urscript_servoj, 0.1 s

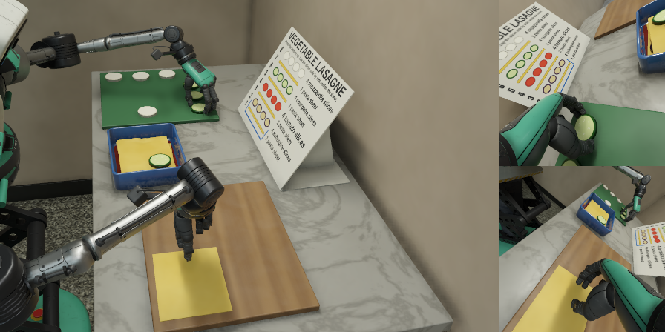R joints 97 79 -72 101 115 -88 -61, 462 -338 67, -2 -17 -99, 8 98 -17, 27, tips 15 25 125, 24 68 125, 6 68 125, -10 41 66, -21 39 60. L joints 83 54 -57 76 95 -71 -35, 634 289 27, 0 -1 -100, -64 77 -1, 49, tips 15 -15 125, 24 -78 125, 6 -79 126, -10 -40 62, -21 -39 56. Torso joints 159. Base. Camera 317 -1045 771, 28 77 -57, 95 -30 6
servoj([1.6865, 1.3762, -1.2627, 1.7635, 2.0038, -1.5355, -1.0690]) # right
rq_move(182) # right
set_thumb([0.015, 0.025, 0.125]) # right
set_index([0.024, 0.068, 0.125]) # right
set_middle([0.006, 0.068, 0.125]) # right
set_ring([-0.010, 0.041, 0.066]) # right
set_little([-0.021, 0.039, 0.060]) # right
servoj([1.4420, 0.9484, -0.9996, 1.3239, 1.6633, -1.2314, -0.6150]) # left
rq_move(126) # left
set_thumb([0.015, -0.015, 0.125]) # left
set_index([0.024, -0.078, 0.125]) # left
set_middle([0.006, -0.079, 0.126]) # left
set_ring([-0.010, -0.040, 0.062]) # left
set_little([-0.021, -0.039, 0.056]) # left
set_torso([0.159])
set_base([0.000, 0.000, 0.0000])

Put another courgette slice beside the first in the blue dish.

rq_move(183) # right
set_thumb([0.015, 0.026, 0.125]) # right
set_ring([-0.010, 0.041, 0.065]) # right
set_little([-0.021, 0.039, 0.059]) # right
servoj([1.4538, 0.9470, -0.9961, 1.3232, 1.6633, -1.2449, -0.6093]) # left
rq_move(166) # left
set_thumb([0.015, -0.019, 0.124]) # left
set_index([0.023, -0.075, 0.125]) # left
set_middle([0.006, -0.076, 0.125]) # left
set_ring([-0.010, -0.041, 0.061]) # left
set_little([-0.021, -0.040, 0.055]) # left
